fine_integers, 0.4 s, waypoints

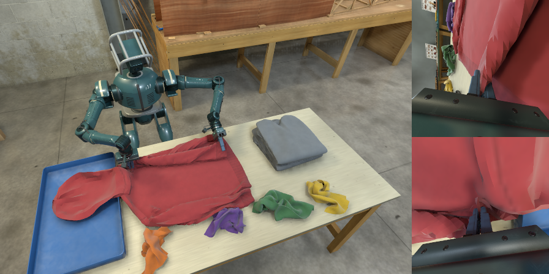R 537 -136 847, -9 0 -100, 0 -100 0, 4. L 584 396 852, 85 0 -53, -53 0 -85, 5. Base. Camera 1502 -20 1938, -68 23 -70, 32 95 0
53690,-13592,84733,-31377,-22,1374,438,58387,39626,85214,-16135,16086,-8938,487,0,0,0

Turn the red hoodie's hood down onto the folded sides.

53688,-13612,84734,-31391,-32,1373,0,63652,39182,87071,-16045,16070,-8884,0,7,11,0
